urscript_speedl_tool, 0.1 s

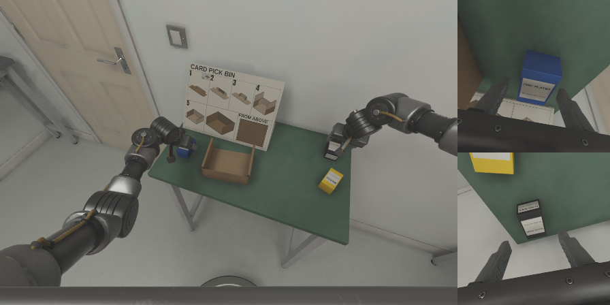R 437 638 523, 18 90 39, -91 0 43, 74. L -186 708 565, 13 90 42, -95 0 30, 75. Base. Head 0 53. Camera 1619, 0 80 60, 100 0 0

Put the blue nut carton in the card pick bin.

speedl(in_tool([0.000, 0.000, 0.000, 0.00, 0.00, 0.00]), a=5) # right
rq_move(83) # right
speedl(in_tool([0.010, 0.003, 0.097, 0.00, 0.00, 0.00]), a=5) # left
rq_move(82) # left
set_base([0.000, 0.000, 0.00])
set_head([0.00, 0.00])
